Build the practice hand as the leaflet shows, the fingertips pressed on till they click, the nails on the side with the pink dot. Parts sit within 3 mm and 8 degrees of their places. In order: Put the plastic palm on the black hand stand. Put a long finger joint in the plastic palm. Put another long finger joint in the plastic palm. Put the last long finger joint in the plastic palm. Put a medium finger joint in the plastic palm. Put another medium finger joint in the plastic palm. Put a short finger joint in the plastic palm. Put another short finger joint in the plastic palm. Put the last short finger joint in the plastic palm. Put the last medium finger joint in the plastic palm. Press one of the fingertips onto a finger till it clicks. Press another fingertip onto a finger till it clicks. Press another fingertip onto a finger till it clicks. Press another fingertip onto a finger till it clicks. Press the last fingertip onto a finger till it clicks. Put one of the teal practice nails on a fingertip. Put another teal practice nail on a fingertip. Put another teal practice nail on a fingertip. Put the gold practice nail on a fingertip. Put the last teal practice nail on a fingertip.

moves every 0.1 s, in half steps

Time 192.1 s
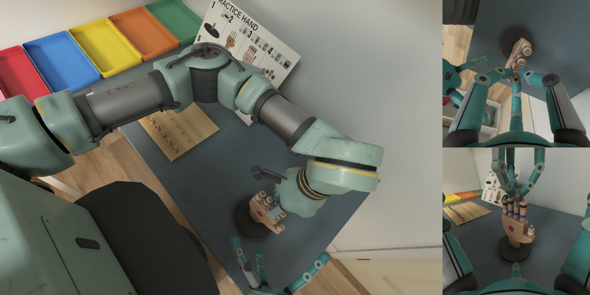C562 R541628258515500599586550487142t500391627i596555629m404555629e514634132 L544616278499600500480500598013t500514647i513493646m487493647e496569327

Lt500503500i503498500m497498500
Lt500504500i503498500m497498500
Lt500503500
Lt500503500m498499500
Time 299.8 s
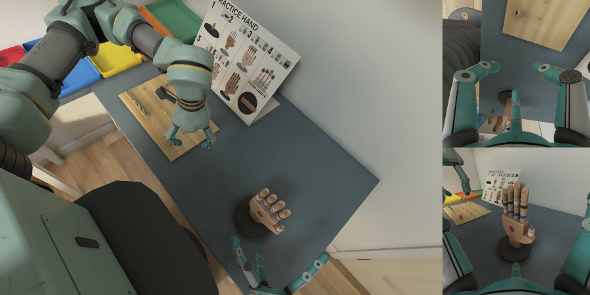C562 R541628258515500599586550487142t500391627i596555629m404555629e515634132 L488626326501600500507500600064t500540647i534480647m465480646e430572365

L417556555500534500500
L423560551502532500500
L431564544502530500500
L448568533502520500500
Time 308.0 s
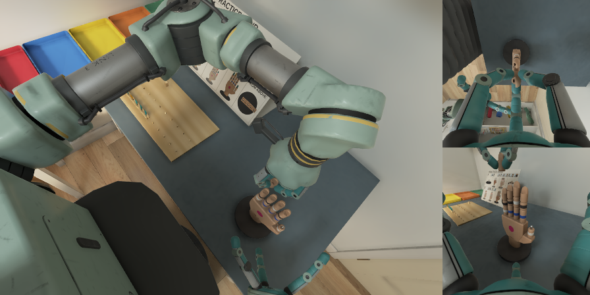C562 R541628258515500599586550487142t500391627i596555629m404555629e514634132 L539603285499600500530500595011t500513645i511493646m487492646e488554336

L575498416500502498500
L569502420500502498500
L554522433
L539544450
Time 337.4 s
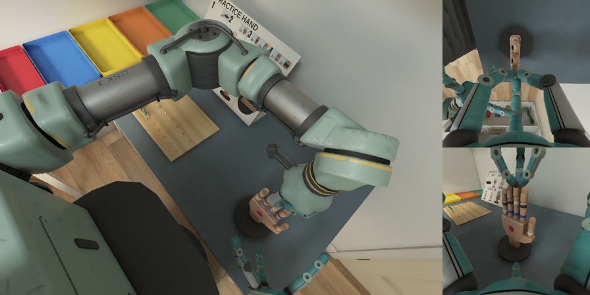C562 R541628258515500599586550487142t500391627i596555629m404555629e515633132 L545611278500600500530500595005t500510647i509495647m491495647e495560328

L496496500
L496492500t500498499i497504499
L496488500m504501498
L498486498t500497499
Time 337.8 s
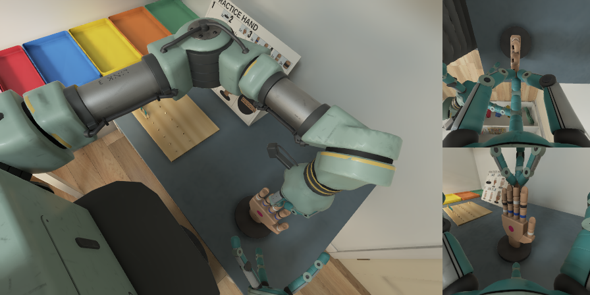C562 R541628258515500599586550487142t500391627i596555629m404555629e515633132 L545610278500600500530500595003t500510647i509496647m492495647e496559328

L498488498
L498492498m502501499
Lt500500499i500499500m499500500
Lt500501500
Li500498500
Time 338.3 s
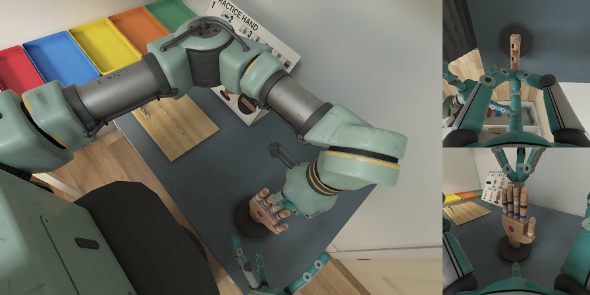C562 R541628258515500599586550487142t500391627i596555629m404555629e514633132 L545609278500600500530500595002t500510646i508496647m492495646e496558327

Li500499500m499500501
hold
Lt500496500i496502500m503502500
Lt500495500m505503500
Lt500495500i496502500
Lt500496498i494503497m506503497
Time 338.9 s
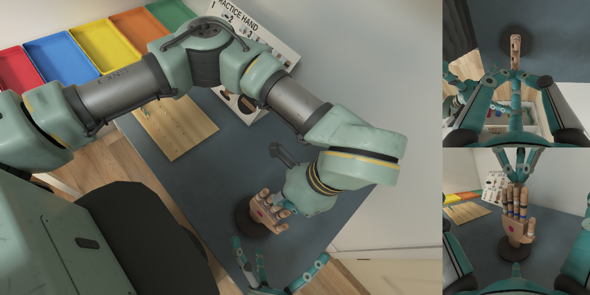C562 R541628258515500599586550487142t500391627i596555629m404555629e514633132 L545609278500600500530500595000t500508648i507496648m493496648e496558327

Lt500495496i492505494m508505494
Lt500492496i490506494m510506494
Li490506494
Lt500491496i489506494m511506494
Lt500492496i490506494m510506494
L496494502t500498497i495503496m504503496
L494492502t500508500i506497499m494497499
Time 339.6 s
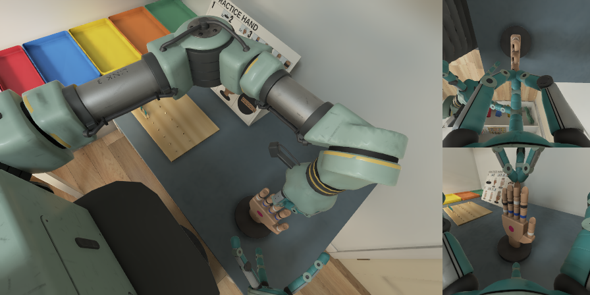C562 R541628258515500599586550487142t500391627i596555629m404555629e514633132 L545609278500600500530500595000t500508647i506497647m494496647e496558327

L494492500t500515500i513493500m487493500
L492492498t500514500i513492500m487492500
hold
L494496498t500504500
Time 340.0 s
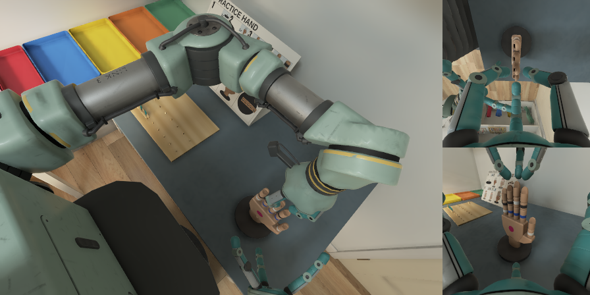C562 R541628258515500599586550487142t500391627i596555629m404555629e514633132 L545608278500600500530500595027t500522646i519489646m481489646e495557327

hold
hold
hold
L498498500500496500500t500507500i506496500m494496500
L498496500500492500500
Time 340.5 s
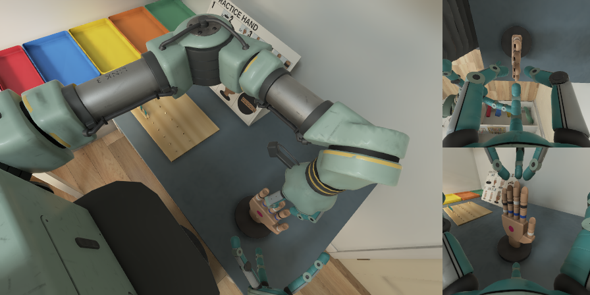C562 R541628258515500599586550487142t500391627i596555629m404555629e514633132 L545608278500600500529500596035t500526647i522487646m478487647e496557327

L496496500500486500500
L496498502500478500500
L496498502500472500500m499500500
L496498502500466500500
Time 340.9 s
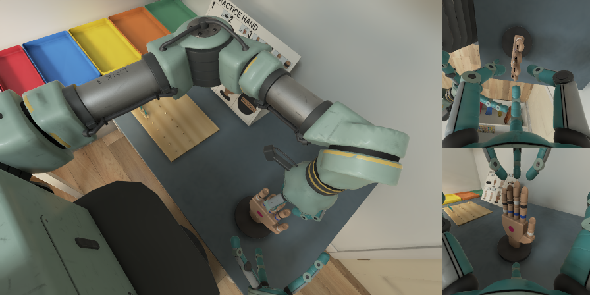C562 R541628258515500599586550487142t500391627i596555629m404555629e514633132 L544608278500600500514501599043t500530647i526485646m474485647e496558327

L496496502500464500500
L496496502500462500500
L496496504500464500500
L496496504502464500500
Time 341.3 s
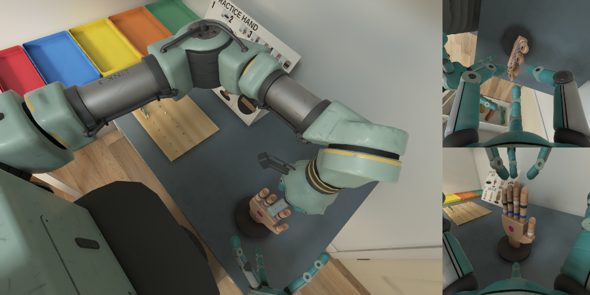C562 R541628258515500599586550487142t500391627i596555629m404555629e514633132 L544608278499600499490500600044t500530647i526485646m474485647e496559328

L494496502502464500500
L494496500500462498500
L496498502500462498500
L496498504500462500500
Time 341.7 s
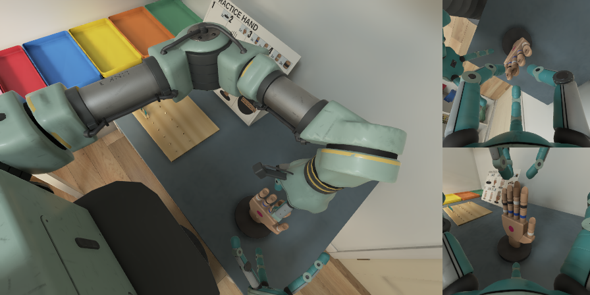C562 R541628258515500599586550487142t500391627i596555629m404555629e514633132 L544607278500600500466500594044t500530647i526485646m474485647e496561328

L496498502500464500500
L496496502500464500500
L496496500500464500500
L496496500500466500500
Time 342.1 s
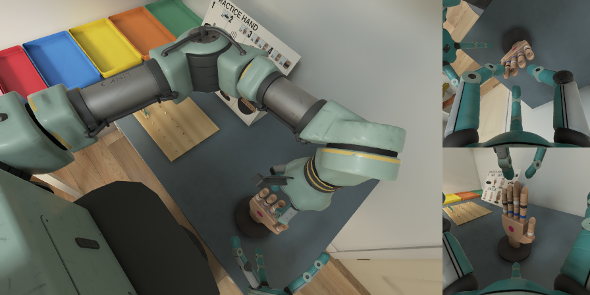C562 R541628258515500599586550487142t500391627i596555629m404555629e514633132 L544607279500600500445500583044t500530647i526485646m474485647e496562328

L496496502500472500500
L494498502500478500500
L496498502500484500500
L498498502500490500500
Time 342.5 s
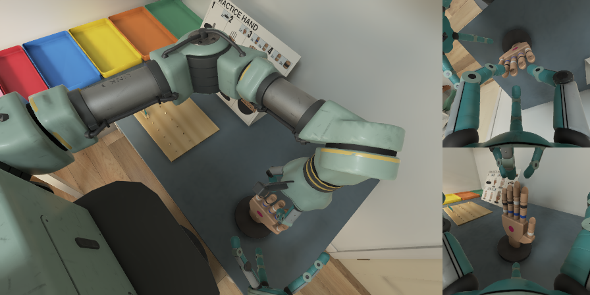C562 R541628258515500599586550487142t500391627i596555629m404555629e514633132 L544607279500600500434500575044t500530647i526485646m474485647e496563328

hold
hold
L496498500
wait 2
Lt500510500
Lt500514502
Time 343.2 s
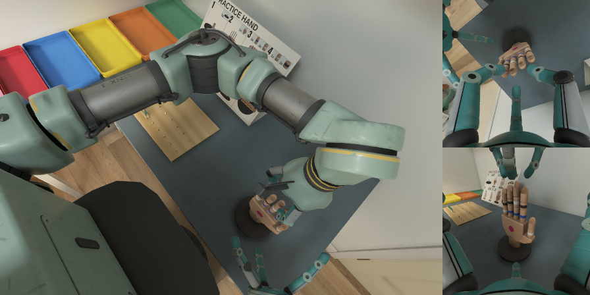C562 R541628258515500599586550487142t500391627i596555629m404555629e514633132 L544607279499600500433500574045t500532647i526485646m474485647e496563328

Lt500514502
Lt500514501
Lt500514500
Lt500514499
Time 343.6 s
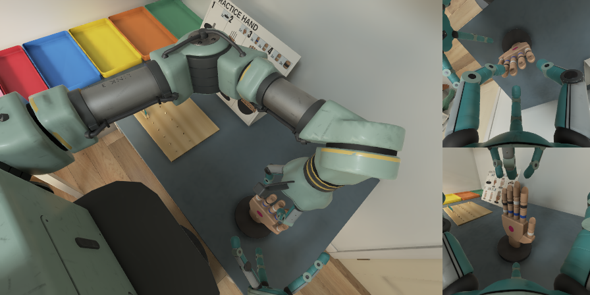C562 R541628258515500599586550487142t500391627i596555629m404555629e514633132 L544607279499600500433500574057t500550648i526485646m474485647e496563328

Lt500514499
Lt500513498
Lt500510499
Lt500507499
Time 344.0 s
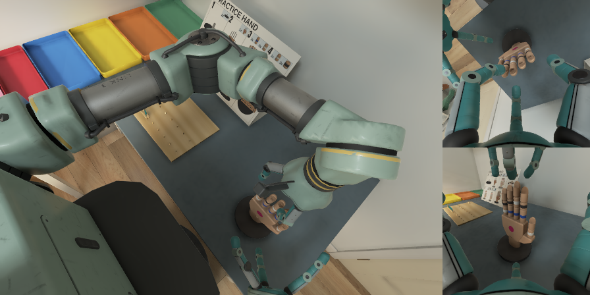C562 R541628258515500599586550487142t500391627i596555629m404555629e514633132 L544607279499600500433500574068t500566647i526485646m474485647e496563328

hold
hold
L498500500
L498504500
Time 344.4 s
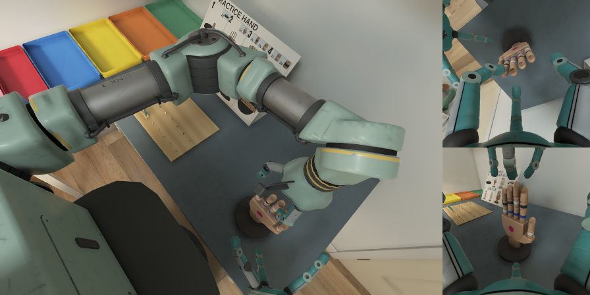C562 R541628258515500599586550487142t500391627i596555629m404555629e514633132 L544608279499600500433500574070t500569647i526485646m474485647e496563328

L498510500500500498500e502516498
L496514500e500522502
L496520500
L496520502
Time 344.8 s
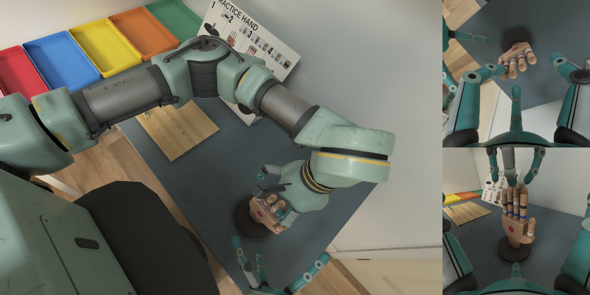C562 R541628258515500599586550487142t500391627i596555629m404555629e515633132 L544611279500600500433500574070t500569647i526485646m474485647e496566328

L496522502
L498516502500502500500
L498510500
L498506500
